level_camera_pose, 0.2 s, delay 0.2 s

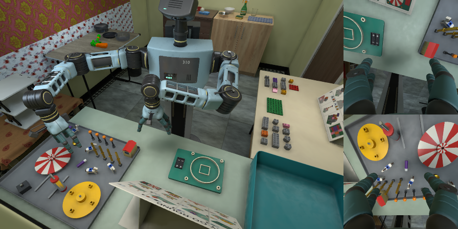R -437 619 477, 14 99 -10, -78 17 60, 95, tips 19 -55 131, 19 56 132, -19 56 132, -19 -56 132. L -72 593 540, 0 100 0, -99 0 11, 112, tips 19 66 131, 19 -66 131, -19 -66 131, -19 66 131. Base. Camera 1575, 0 69 73, 100 -1 0
R391655369514599490422517560095t500500500i500500500m500500500r500500500 L482648385500600500401500511112t500500500i500500500m500500500r500500500 B500500500

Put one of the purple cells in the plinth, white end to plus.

R391680369514598489422518560065t500517500i500483500m500484500r500516500
